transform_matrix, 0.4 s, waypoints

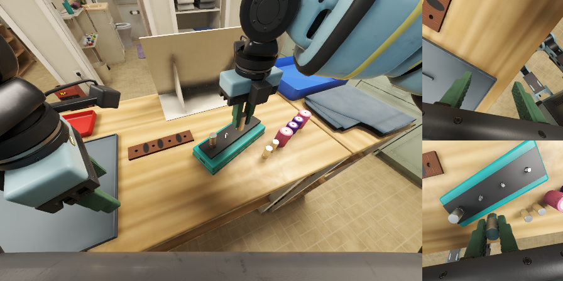R 478 -75 141, 0 0 -100, 40 -92 0, 19. L 306 184 145, 0 0 -100, -75 -66 0, 66. Base. Head 0 51. Camera 216 0 381, 63 0 -77, 0 -100 0
right matrix: 0.917 0.398 -0.002 0.478 0.398 -0.917 0.003 -0.075 0.000 -0.004 -1.000 0.141; gripper: 0.019
left matrix: 0.661 -0.750 0.000 0.306 -0.750 -0.661 0.001 0.184 0.000 -0.001 -1.000 0.145; gripper: 0.066
base: 0.000 0.000 0.000
head: 0.000 0.885

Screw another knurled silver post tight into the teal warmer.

right matrix: 0.728 0.686 -0.001 0.496 0.686 -0.728 0.009 -0.047 0.006 -0.007 -1.000 0.140; gripper: 0.013
left matrix: 0.661 -0.750 0.000 0.306 -0.750 -0.661 0.000 0.184 0.000 0.000 -1.000 0.145
